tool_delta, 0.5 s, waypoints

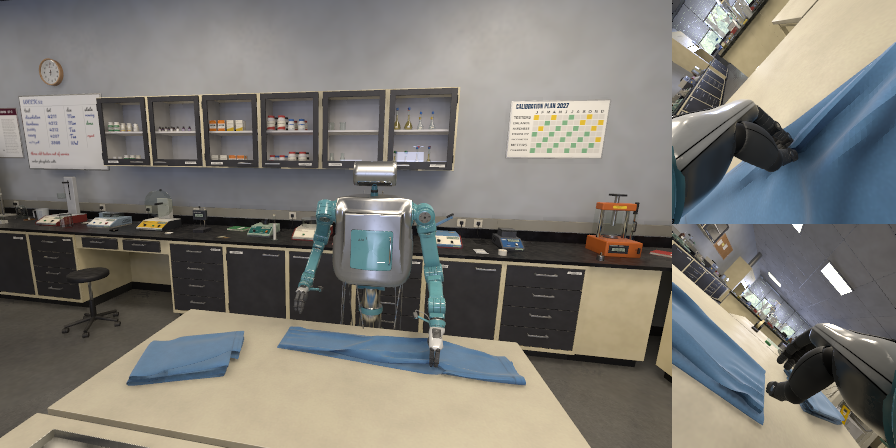R -168 685 1432, -12 76 -63, -13 -65 -75, 32, tips 15 23 124, 21 70 125, 4 70 125. L 394 756 1126, 0 100 0, 18 0 98, 0, tips 16 -36 124, 22 -51 126, 6 -51 126. Base. Camera 778, 0 18 98, 100 -1 0

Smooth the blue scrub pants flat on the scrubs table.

R500500500500500500499t500500500i500500500m500500500 L499488496500500500500t502472488i497521490m499510494
